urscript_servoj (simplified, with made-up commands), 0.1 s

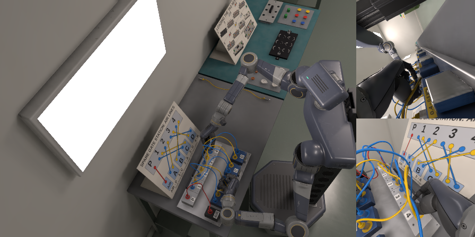R joints 27 88 -100 89 77 -33 65, 525 63 78, -20 54 -82, 96 28 -5, 0, tips 14 37 124, 16 57 126, 7 45 65, -10 42 58, -22 41 53. L joints 79 56 -87 80 -43 89 10, 438 214 74, 59 -77 -26, 78 62 -7, 0, tips 18 -36 107, 21 -55 109, 6 -45 63, -10 -43 56, -22 -42 50. Torso joints 545. Base. Camera 416 885 1633, 16 -53 -83, -98 -14 -11
right: servoj([0.4739, 1.5293, -1.7474, 1.5592, 1.3480, -0.5815, 1.1430])
right: rq_move(255)
right: set_thumb([0.014, 0.037, 0.124])
right: set_index([0.016, 0.057, 0.126])
right: set_middle([0.007, 0.045, 0.065])
right: set_ring([-0.010, 0.042, 0.058])
right: set_little([-0.022, 0.041, 0.053])
left: servoj([1.3852, 0.9856, -1.5119, 1.3965, -0.7513, 1.5576, 0.1720])
left: rq_move(255)
left: set_thumb([0.018, -0.036, 0.107])
left: set_index([0.021, -0.055, 0.109])
left: set_middle([0.006, -0.045, 0.063])
left: set_ring([-0.010, -0.043, 0.056])
left: set_little([-0.022, -0.042, 0.050])
set_torso([0.545])
set_base([0.000, 0.000, 0.0000])

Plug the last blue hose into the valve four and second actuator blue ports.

right: servoj([0.4717, 1.5288, -1.7473, 1.5570, 1.3486, -0.5803, 1.1430])
right: set_thumb([0.016, 0.050, 0.120])
right: set_index([0.018, 0.045, 0.122])
right: set_middle([0.007, 0.045, 0.064])
right: set_ring([-0.010, 0.043, 0.057])
right: set_little([-0.022, 0.041, 0.052])
left: servoj([1.3843, 0.9856, -1.5125, 1.3935, -0.7526, 1.5589, 0.1713])
left: set_thumb([0.019, -0.046, 0.101])
left: set_index([0.021, -0.045, 0.102])
left: set_middle([0.006, -0.045, 0.064])
left: set_ring([-0.011, -0.043, 0.056])
left: set_little([-0.022, -0.042, 0.051])
set_base([0.000, 0.000, -0.0004])
